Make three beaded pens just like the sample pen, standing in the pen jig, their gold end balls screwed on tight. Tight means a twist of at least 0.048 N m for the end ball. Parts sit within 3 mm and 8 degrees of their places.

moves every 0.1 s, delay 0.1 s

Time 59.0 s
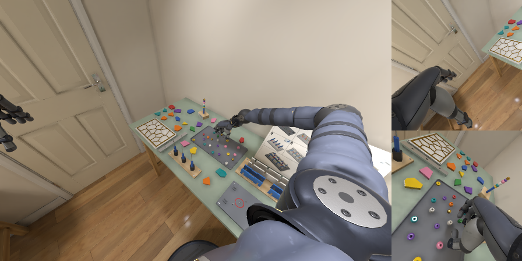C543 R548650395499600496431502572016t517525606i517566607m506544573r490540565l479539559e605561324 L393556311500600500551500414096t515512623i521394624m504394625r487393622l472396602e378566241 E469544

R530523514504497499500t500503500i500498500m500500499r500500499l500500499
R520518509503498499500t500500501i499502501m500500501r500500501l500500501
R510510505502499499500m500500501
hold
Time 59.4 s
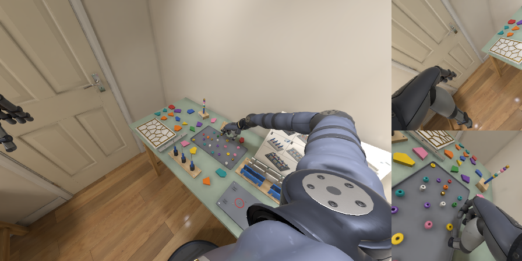C543 R558658400500600500429500570014t517526607i517567607m506543574r490540566l479539559e604566324 L393556311500600500551500414096t515512623i521394624m504394625r487393622l472396602e378566241 E469544

Ri500501500
hold
R500500499
hold
R500504499
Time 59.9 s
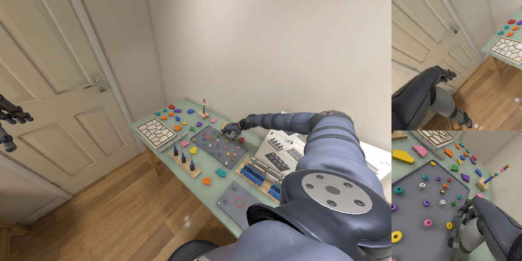C543 R558658400500600500429500570015t517526607i517568608m506543574r490540566l479539560e604566324 L393556311500600500551500414096t515512623i521394624m504394625r487393622l472396602e378566241 E469544

R499511499e496503502
R499515499e494506504
R499514499500499501500e494506504
R500513499e496506501
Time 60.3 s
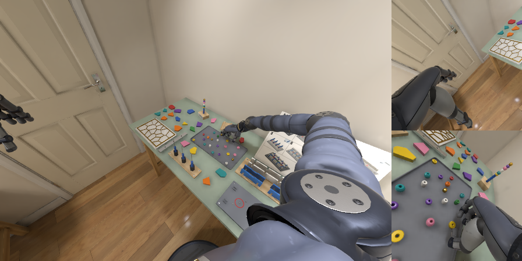C543 R557663399500600500429500570015t517526607i517568608m506543574r490540566l479539560e602568326 L394557311500600500551500414096t515512623i521394624m504394625r487393622l472396602e378566241 E469544

R500511500e496507501
R500507500
R500503500
hold
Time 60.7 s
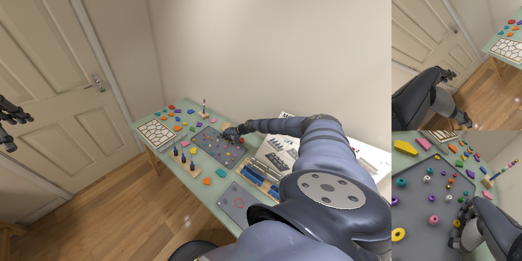C543 R557667399499600500428500570015t517526607i517568607m506543574r490540566l479539560e601571326 L393557311500600500551500414096t515512623i521394624m504394625r487393622l472396602e378566241 E469544

hold
Rt500505500i500495501
hold
Ri501495500
Rt501502500i501495500
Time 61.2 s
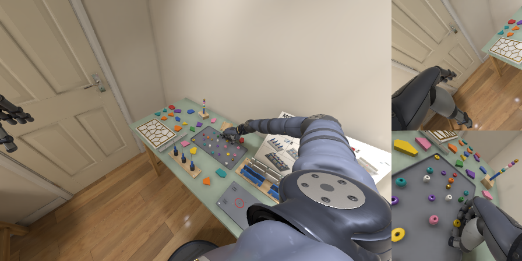C543 R557667399499600500428500570008t517530607i518563608m506543574r490540566l479539560e601571326 L393557311500600500551500414096t515512623i521394624m504394625r487393622l472396602e378566241 E469544

Ri501495500
Rt500502500i500495500
Rt500499499i500499499
Rt500502498i500498498m500500497r500500498l500500498
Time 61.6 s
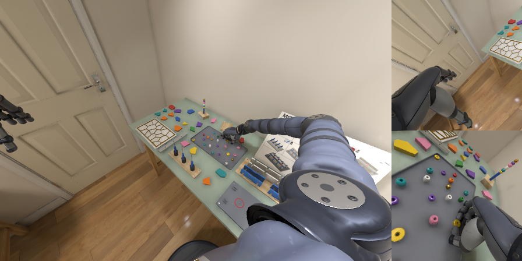C543 R557667399499600500428500570006t517531607i518560608m506543574r490540566l479539560e601571326 L393557311500600500551500414096t515512623i521394624m504394625r487393622l472396602e378566241 E469544

Rr500500497l501500497
Rt500504499i500497499m500500497r500500497
Ri501496499m500500497r500500497l501501497
Rm500500497r500500497
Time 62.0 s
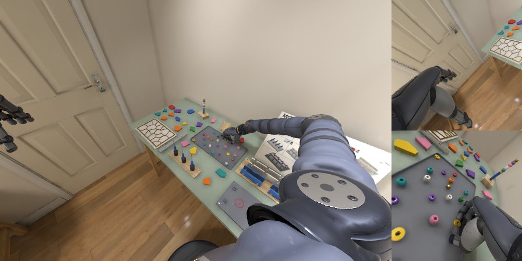C543 R557667399499600500428500570005t518532606i518560608m506543570r490540562l479539556e601571326 L393557311500600500551500414096t515512623i521394624m504394625r487393622l472396602e378566241 E469544

Rm500500497r500500497l500500498
Rm500500497r500500497l500500498
hold
Rm500501498r500501498l500501498
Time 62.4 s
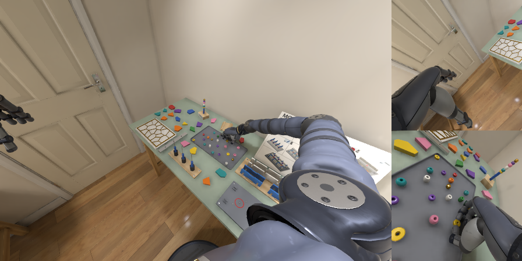C543 R557667399499600500428500570005t518532606i519560608m506543566r490540559l479540553e601571326 L393557311500600500551500414096t515512623i521394624m504394625r487393622l472396602e378566241 E469544

hold
hold
R499490500m500500499r499502499l500501500
R496479499
R486472495
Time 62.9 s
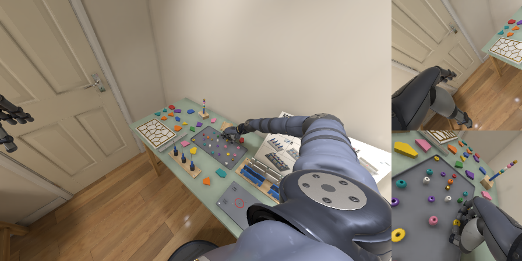C543 R557662399499600500429500570005t518532606i519560608m506544565r490542557l478541552e603568325 L393557311500600500551500414096t515512623i521394624m504394625r487393622l472396602e378566241 E469544

R473470490
R462471487
R456473486
R454475485
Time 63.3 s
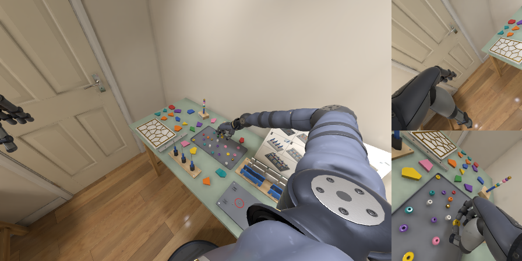C543 R542650394499600500428499570005t518532606i519560608m506544564r490543557l478541552e604560326 L393557311500600500551500414096t515512623i521394624m504394625r487393622l472396602e378566241 E469544

R454476484
R454477484e489491510
R453478484
R452478484
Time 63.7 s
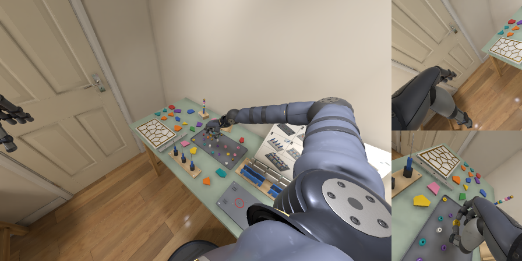C543 R522640387499600500428499570005t518532606i519560608m506544564r490543557l478541552e599556330 L393556311500600500551500414096t515512623i521394624m504394625r487393622l472396602e378566241 E469544

R452479483
R452479484
R453480484e474494516
R452480483e471492516
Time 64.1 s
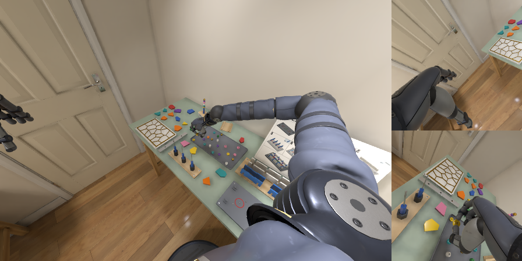C543 R502631380499600500429500570005t518532606i519560608m506544564r490543557l478541552e590555336 L394556311500600500551500414096t515512623i521394624m504394625r487393622l472396602e378566241 E469544

R452481483
R452482484
R455484485
R464490488
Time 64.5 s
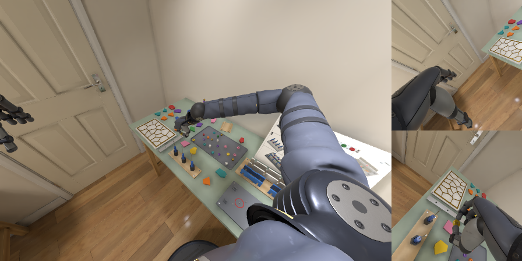C543 R481624374500600500429500570005t518532606i519560608m506544564r490543557l478541552e576553342 L393557311500600500551500414096t515512623i521394624m504394625r487393622l472396602e378566241 E469544

R475496491e476498507
R487500495e488497503
hold
hold
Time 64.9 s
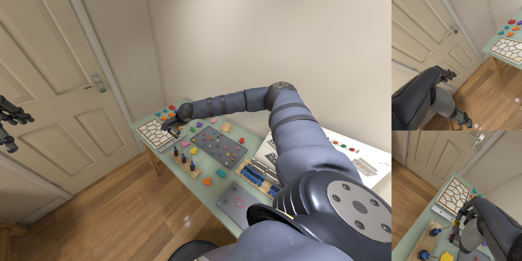C543 R474623371500600500429500570005t518532606i519560608m506544564r490543557l478541552e570552344 L393557311500600500551500414096t515512623i521394624m504394625r487393622l472396602e378566241 E469544

hold
R501507500
R500514499
R500515499
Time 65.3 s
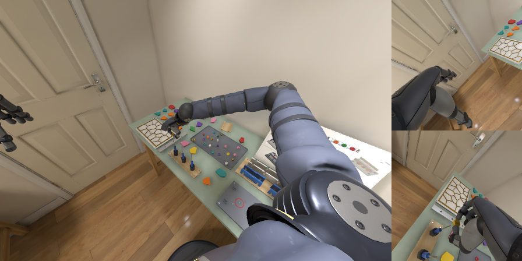C543 R474626371499600500428500570005t518532606i519560608m506544564r490543557l478541552e569553344 L394556311500600500551500414096t515512623i521394624m504394625r487393622l472396602e378566241 E469544

R500512501
R501511500t500501499i501495497
R500510500
R500514500
